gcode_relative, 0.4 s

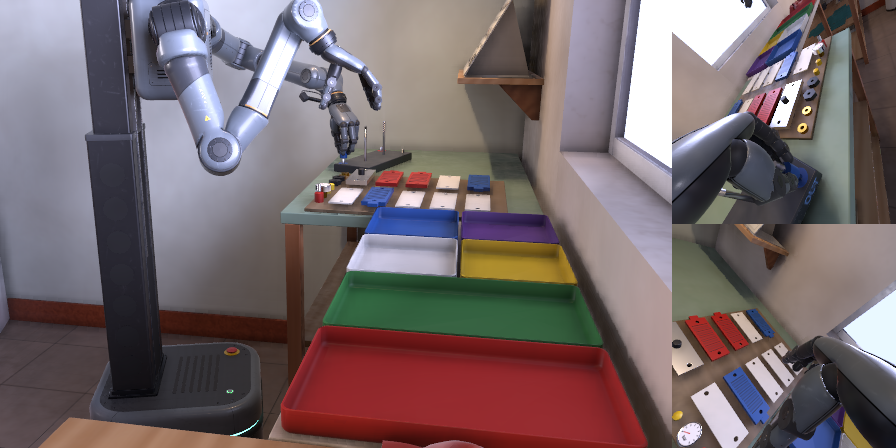R 453 -247 1043, 0 0 -100, 100 0 0, 96, tips 17 -13 122, 29 106 124, 6 107 125, -18 107 121. L 495 161 867, 3 -1 -100, -38 93 -2, 12, tips 17 -32 123, 25 -61 124, 6 -61 125, -14 -42 56. Base. Camera 229 -1756 1198, 12 95 -28, 99 -13 0

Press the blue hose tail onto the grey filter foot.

T2 G91 G1 X-0.5 Y-0.4 Z-11.0 A0.0 B0.0 C0.0 S0.0
